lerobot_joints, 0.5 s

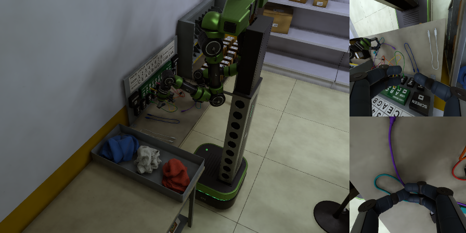R joints -17 -21 96 23 -94 33, 281 -116 24, 23 6 -97, 91 -36 20, 0, tips 0 -5 130, 12 3 131, -12 4 131. L joints 39 -16 142 -1 -108 -138, 300 323 314, 10 -46 -88, 24 87 -43, 22, tips 0 20 129, 12 -19 130, -12 -19 130. Torso joints 760. Base. Camera -438 1565 1490, 36 -65 -67, -87 -48 1
{"right_j1.pos": -17.3, "right_j2.pos": -20.9, "right_j3.pos": 96.2, "right_j4.pos": 22.8, "right_j5.pos": -94.2, "right_j6.pos": 33.1, "right_grip.pos": 0, "right_thumb_x.pos": 0.0, "right_thumb_y.pos": -5.3, "right_thumb_z.pos": 130.0, "right_index_x.pos": 11.5, "right_index_y.pos": 3.1, "right_index_z.pos": 130.5, "right_middle_x.pos": -11.5, "right_middle_y.pos": 4.1, "right_middle_z.pos": 131.1, "left_j1.pos": 38.7, "left_j2.pos": -16.4, "left_j3.pos": 142.3, "left_j4.pos": -0.7, "left_j5.pos": -107.8, "left_j6.pos": -137.7, "left_grip.pos": 17, "left_thumb_x.pos": 0.0, "left_thumb_y.pos": 20.1, "left_thumb_z.pos": 129.3, "left_index_x.pos": 11.5, "left_index_y.pos": -19.1, "left_index_z.pos": 130.4, "left_middle_x.pos": -11.5, "left_middle_y.pos": -18.6, "left_middle_z.pos": 130.3, "t1.pos": 759.7, "forward.pos": 0.0, "left.pos": 0.0, "turn_left.pos": 0.0}

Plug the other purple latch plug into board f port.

{"right_j1.pos": -21.9, "right_j2.pos": -19.5, "right_j3.pos": 94.9, "right_j4.pos": 15.5, "right_j5.pos": -99.2, "right_j6.pos": 26.0, "right_grip.pos": 0, "right_thumb_x.pos": 0.0, "right_thumb_y.pos": 7.2, "right_thumb_z.pos": 121.4, "right_index_x.pos": 11.5, "right_index_y.pos": -5.3, "right_index_z.pos": 125.1, "right_middle_x.pos": -11.5, "right_middle_y.pos": -5.5, "right_middle_z.pos": 125.3, "left_j1.pos": 38.8, "left_j2.pos": -16.4, "left_j3.pos": 142.3, "left_j4.pos": -0.7, "left_j5.pos": -107.8, "left_j6.pos": -137.7, "left_grip.pos": 18, "left_thumb_x.pos": 0.0, "left_thumb_y.pos": 20.8, "left_thumb_z.pos": 128.7, "left_index_x.pos": 11.5, "left_index_y.pos": -19.5, "left_index_z.pos": 130.4, "left_middle_x.pos": -11.5, "left_middle_y.pos": -18.3, "left_middle_z.pos": 130.3, "t1.pos": 759.7, "forward.pos": 0.2, "left.pos": -0.1, "turn_left.pos": 0.0}
